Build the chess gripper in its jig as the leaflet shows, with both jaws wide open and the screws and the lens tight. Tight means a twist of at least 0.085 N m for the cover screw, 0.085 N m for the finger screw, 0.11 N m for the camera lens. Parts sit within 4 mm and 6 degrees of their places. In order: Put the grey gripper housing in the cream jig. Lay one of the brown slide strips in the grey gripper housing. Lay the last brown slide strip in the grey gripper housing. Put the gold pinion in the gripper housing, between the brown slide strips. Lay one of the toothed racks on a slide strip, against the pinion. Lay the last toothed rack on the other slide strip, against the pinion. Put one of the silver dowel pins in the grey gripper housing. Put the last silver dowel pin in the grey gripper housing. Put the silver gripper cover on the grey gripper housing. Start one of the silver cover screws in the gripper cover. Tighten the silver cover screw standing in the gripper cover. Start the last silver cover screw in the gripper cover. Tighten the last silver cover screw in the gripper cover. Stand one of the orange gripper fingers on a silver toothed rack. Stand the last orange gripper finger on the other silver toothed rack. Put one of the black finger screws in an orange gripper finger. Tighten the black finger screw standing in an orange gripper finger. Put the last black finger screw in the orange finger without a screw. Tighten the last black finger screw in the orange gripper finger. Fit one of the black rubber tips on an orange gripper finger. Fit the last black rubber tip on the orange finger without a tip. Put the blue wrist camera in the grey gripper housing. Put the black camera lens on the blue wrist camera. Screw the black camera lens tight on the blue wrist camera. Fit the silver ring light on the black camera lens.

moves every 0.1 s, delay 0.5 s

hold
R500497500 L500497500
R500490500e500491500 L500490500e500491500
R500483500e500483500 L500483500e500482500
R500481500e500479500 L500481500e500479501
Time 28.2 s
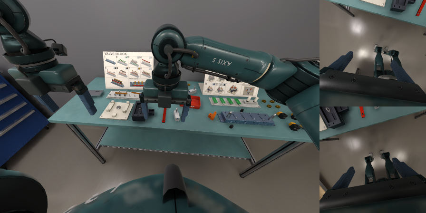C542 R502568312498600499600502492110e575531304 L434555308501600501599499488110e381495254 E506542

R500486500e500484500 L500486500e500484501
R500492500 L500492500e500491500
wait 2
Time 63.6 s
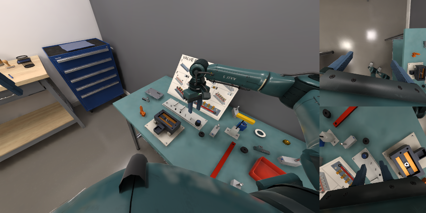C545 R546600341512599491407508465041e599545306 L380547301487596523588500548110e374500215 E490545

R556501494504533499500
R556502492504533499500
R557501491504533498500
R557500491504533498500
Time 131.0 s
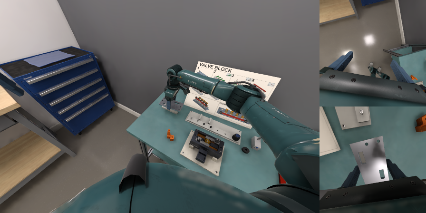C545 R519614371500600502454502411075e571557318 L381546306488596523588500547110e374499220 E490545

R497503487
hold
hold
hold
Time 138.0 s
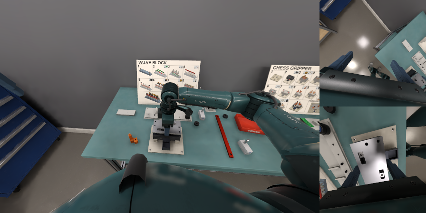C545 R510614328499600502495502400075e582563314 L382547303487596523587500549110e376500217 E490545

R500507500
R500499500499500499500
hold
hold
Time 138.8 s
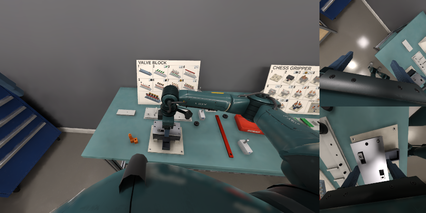C545 R510617328498600502495502400076e583564313 L382547303487596523587500549110e376500217 E490545

hold
R500498500
R501499500500501500500
R501500501
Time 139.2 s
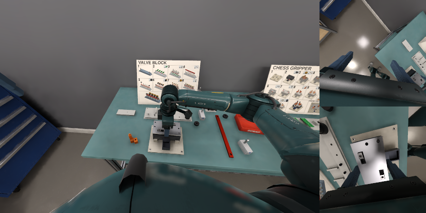C545 R510617328499600502495502400075e582564313 L382547303487596523587500549110e376500217 E490545

R501501501
hold
hold
R500500500
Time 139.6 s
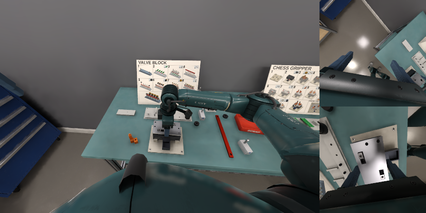C545 R510616328499600501495501400075e582564313 L382547303487596523587500549110e376500217 E490545

hold
hold
R500500500
R500501500
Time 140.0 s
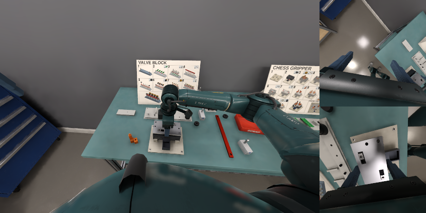C545 R510617328499600501494501400075e583564313 L382547303487596523587500549110e376500217 E490545

R500503500
R500504500
R500504500
R500503500
R500503500
R500503500500500501500
hold
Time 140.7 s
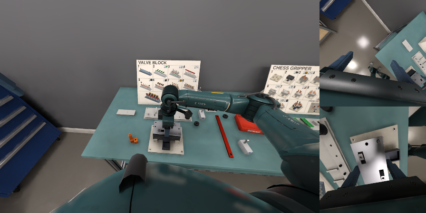C545 R510618328499600501494501400075e583565313 L382547303487596523587500549110e376500217 E490545

hold
hold
hold
R500500500500500500500
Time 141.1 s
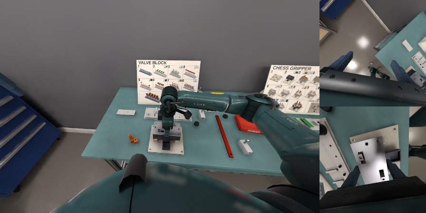C545 R511618328500600501494501400076e582565313 L382547303487596523587500549110e376500217 E490545

hold
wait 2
R500500500500500500514
R500500500500500500513
hold
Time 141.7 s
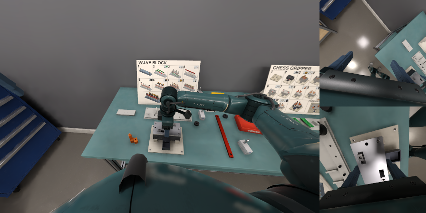C545 R510619328501600501495501400075e582565313 L382547303487596523587500549110e376500217 E490545

hold
hold
hold
hold
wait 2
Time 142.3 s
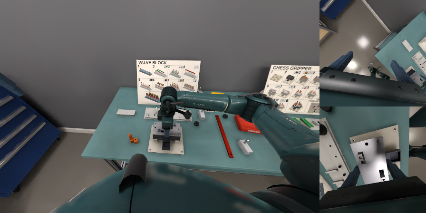C545 R510619328501600501495501400075e582565313 L382547303487596523587500549110e376500217 E490545

hold
R500498500500500501500
R500495500500500502503
R499490500
R498486500500499500477
R495485504500498500500
R492488509500496500460
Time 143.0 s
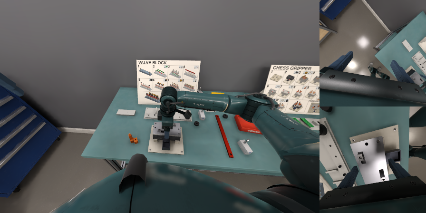C545 R510619328501600501495501400088e582565313 L382547303487596523587500549110e376500217 E490545

R490490513500495500465
R487492515500494500460
R485493518500492500466
R483494521500490500469
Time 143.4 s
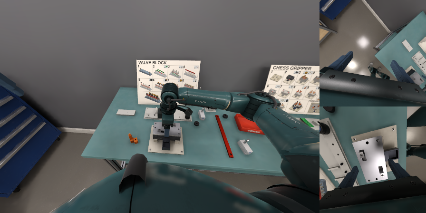C545 R510614328499600501495501400083e582563314 L382547303487596523587500549110e376500217 E490545

R480496524500489500500
R478498527500487500500
R476500529501486500500
R475503530501486500500
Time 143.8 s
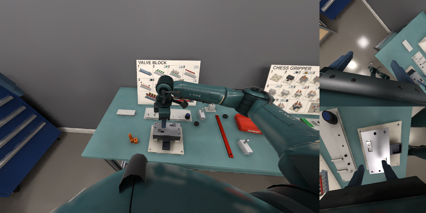C545 R505610334499600501504501400047e577561316 L382547303487596523587500549110e376500217 E490545

R477510529501487500500
R480516527501488500500
R482522524501490501500
R484525521500493501500
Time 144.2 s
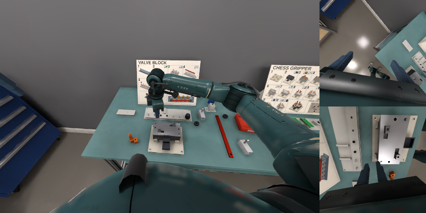C545 R496608345499600500522501402020e567558319 L382547303487596523587500549110e376500217 E490545

R489521515500495500500
R494514509501497500500
R497507504
hold
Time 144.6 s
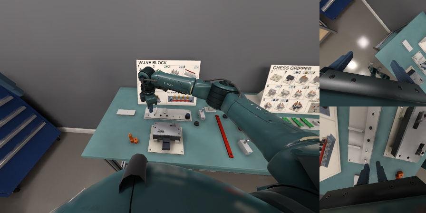C545 R486613357499600501540501408020e552557320 L382547303487596523587500549110e376500217 E490545

hold
hold
hold
hold
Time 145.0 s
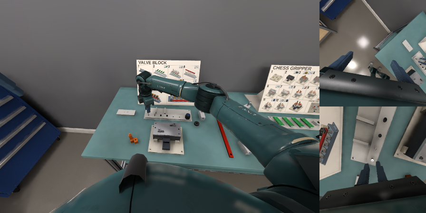C545 R482621363499600500546501411020e542558319 L382547303487596523587500549110e376500217 E490545

hold
R501503500
R501506501
R502512501
R501515501
R502516501
R501513501
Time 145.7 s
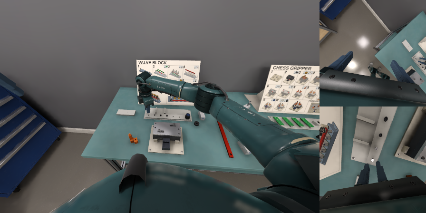C545 R481621363499600501545501411020e541559319 L382547303487596523587500549110e376500217 E490545

R501509500
R500505500
hold
R499501500
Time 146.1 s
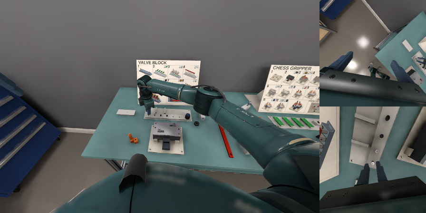C545 R482626364499600501545501411020e541561318 L382547303487596523587500549110e376500217 E490545

R500500500500500500480
R500500500
hold
hold
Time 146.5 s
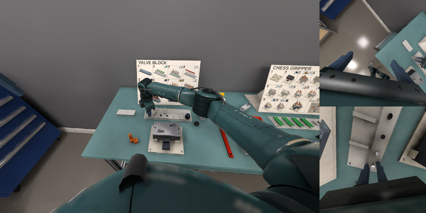C545 R482630364499600501545501411020e540562317 L382547303487596523587500549110e376500217 E490545

hold
hold
R500497500
R500493500500499500500
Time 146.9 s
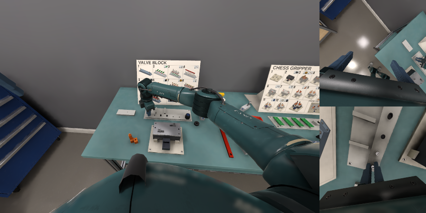C545 R482630364499600501545501411009e540562317 L382547303487596523587500549110e376500217 E490545

R502486499500497500500
R505479496500494500500
R513471490500484500500
R520466483500473500500
R525468479499466500500
R528472477499462500500
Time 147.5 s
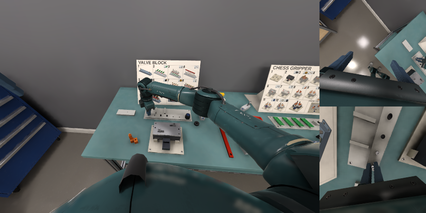C545 R482629364499600501545501411008e540562317 L382547303487596523587500549110e376500217 E490545

R528479476499460499500
R528485475499459499500
R529492475499457499500
R529496476499456500500
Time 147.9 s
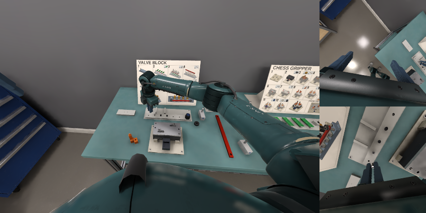C545 R485619361498600502561502420008e551557320 L382547303487596523587500549110e376500217 E490545

R528496476499457500500
R527496476499458500500
R526498477500459499500
R526500478500462499500
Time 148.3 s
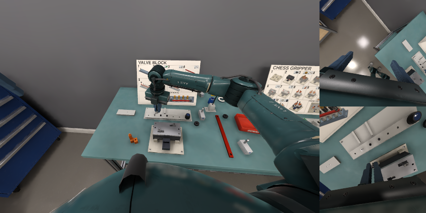C545 R497607350498600500596502473008e568553320 L382547303487596523587500549110e376500217 E490545

R525502478499466500500
R524504480499469500500
R518508485500477500500
R512512491500486500500
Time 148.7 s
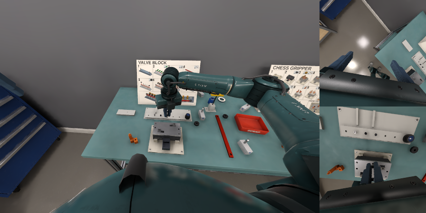C545 R509605339498600499593502536008e583551317 L382547303487596523587500549110e376500217 E490545

R505513496499493499500
R501510499
R499505500
hold
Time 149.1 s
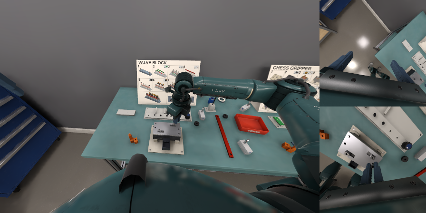C545 R518605330499600498567502574008e594550312 L382547303487596523587500549110e376500217 E490545

hold
R500500500
hold
hold
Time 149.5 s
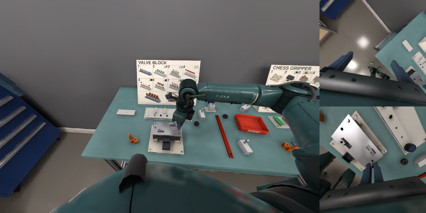C545 R522610326500600498551502586008e597551310 L382547303487596523587500549110e376500217 E490545

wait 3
R500502501
R499503501
R498504500
R499504499
R500505499
R500505500
R500505500
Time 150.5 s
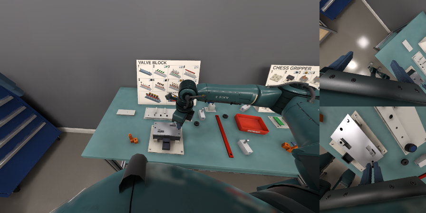C545 R522611326500600498552502586008e597552310 L382547303487596523587500549110e376500217 E490545

R500506501
R500505501501500500500
R500504501
R500503500
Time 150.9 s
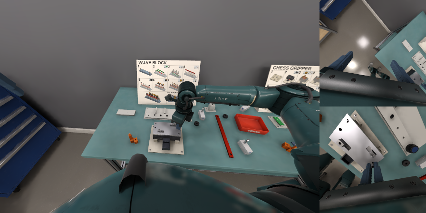C545 R522613326500600498552502586008e597552310 L382547303487596523587500549110e376500217 E490545

hold
hold
hold
hold
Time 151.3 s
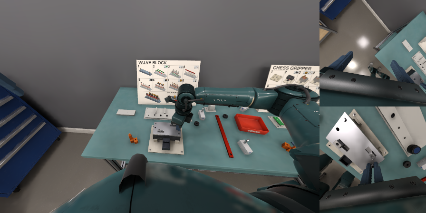C545 R522615327500600498552502586008e596553310 L382547303487596523587500549110e376500217 E490545

hold
R500501500500513500500
R500501500500527500500
R500501500500542500500
R501501500500554500500
R501501500500559501500
R501501500500560501500
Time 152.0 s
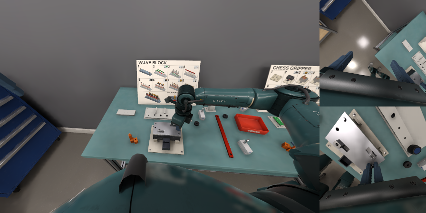C545 R522616327500600498552501586008e596554310 L382547303487596523587500549110e376500217 E490545

R500501500500560500500
R500501500500560500500
R500501500500560500500
R499501500500560500500
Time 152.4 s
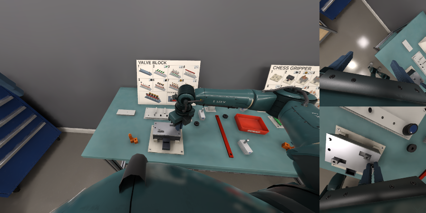C545 R522616328499600499590501543008e596556309 L382547303487596523587500549110e376500217 E490545

R499501500500560501500
R499501500500560501500
R498501500500559500500
R498501500500559500500
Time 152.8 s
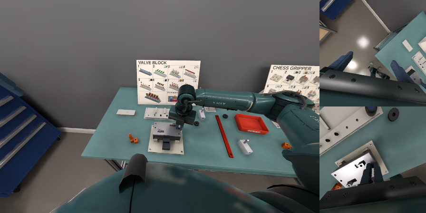C545 R524616329498600500590501457008e597559308 L382547303487596523587500549110e376500217 E490545

R498501500501560500500
R498501501501560500500
R498501501501560501500
R498501501501560501500
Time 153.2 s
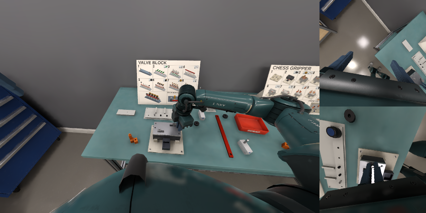C545 R525616328499600501533501406008e597562307 L382547303487596523587500549110e376500217 E490545

R498501501501560500500
R499501501500560500500e498507498
R499501502500559501500
R499501502501560500500
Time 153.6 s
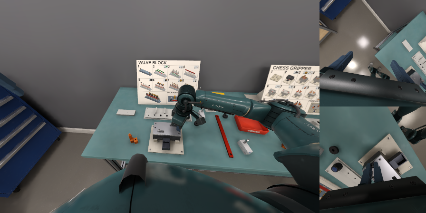C545 R526616326501600501438502421008e596566306 L382547303487596523587500549110e376500217 E490545

R499501502501560500500
R500501502501558500500
R500501502500548500500
R500501501500534500500
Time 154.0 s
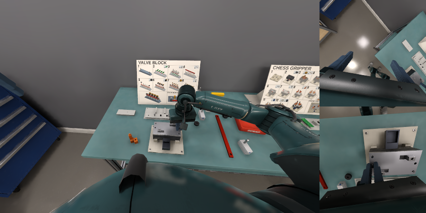C545 R525616324502600501401502488008e595570304 L382547303487596523587500549110e376500217 E490545

R500501501500518500500
R500501501500506500500
hold
hold
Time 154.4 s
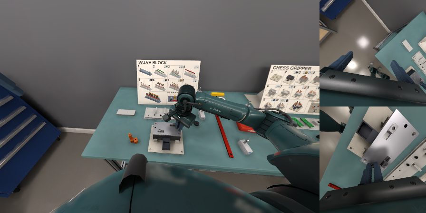C545 R523616324502600499428502569008e594574303 L382547303487596523587500549110e376500217 E490545

R500501501500487500514
R500502501501473500507
R500501501501458500500
R500499500500446500500
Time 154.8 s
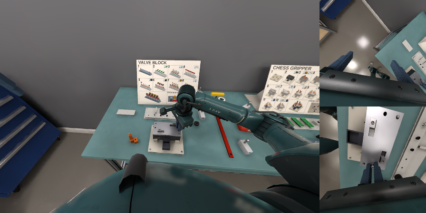C545 R522616325501600499463502593008e593576302 L382547303487596523587500549110e376500217 E490545

R500499500500441500500
R500500499500440500500
R500500500500440500500
R501500500500440500500
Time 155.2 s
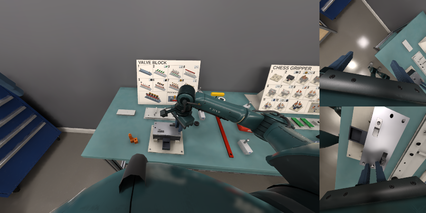C545 R523616325501600499447502584015e593575302 L382547303487596523587500549110e376500217 E490545

R501500500500441500500
R501499500500440500500
R500499500500440500500
R500500500500440500500
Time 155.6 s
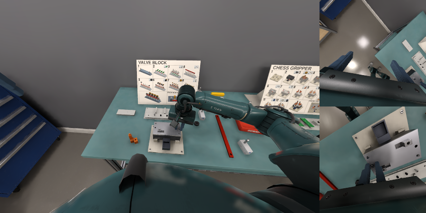C545 R524616325502600501401501517015e595571304 L382547303487596523587500549110e376500217 E490545

R500500500500440500500
R500500500500441500500
R500500501500441500500
R500501500500440500500
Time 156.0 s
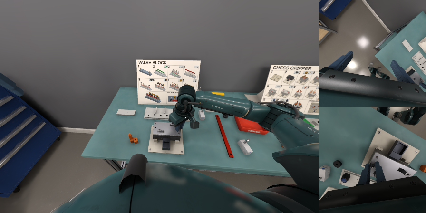C545 R526616325501600502418502442015e596567305 L382547303487596523587500549110e376500217 E490545

R500500501500440500500
R500500500500440500500
R499500500500440500500
R499500500500440500500
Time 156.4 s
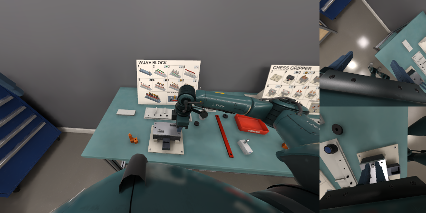C545 R526616327499600502494502400015e596563307 L382547303487596523587500549110e376500217 E490545

R500500501500440500500
R500500501500440500500
R500500500500440499500e498490504
R500499500500442499500
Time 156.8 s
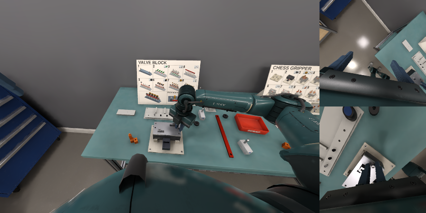C545 R524616328498600501581502441015e597560307 L382547303487596523587500549110e376500217 E490545

R500499500500452500500
R500500500500468500485
R500500500500494500500
R500500500500519500500
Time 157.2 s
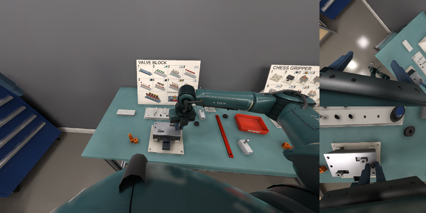C545 R522616328498600499597502526015e597557308 L382547303487596523587500549110e376500217 E490545

R500500501500541500500
R500500500500554500500
R500500500500558500500
R500500500500560500500
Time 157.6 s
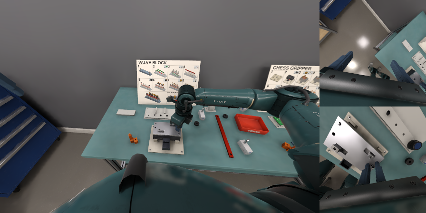C545 R522616327500600498557501582011e597554309 L382547303487596523587500549110e376500217 E490545

R500500500500560500500
R500500500500560500500
R499500500500560500500
R499500500500560500500
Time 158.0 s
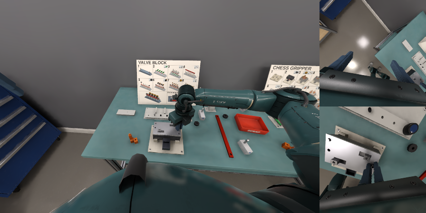C545 R522616328499600499590501543008e596556309 L382547303487596523587500549110e376500217 E490545

R499500500500560500500
R498500500500560500500e500506498
R498500500501560500500
R498500500501560500500
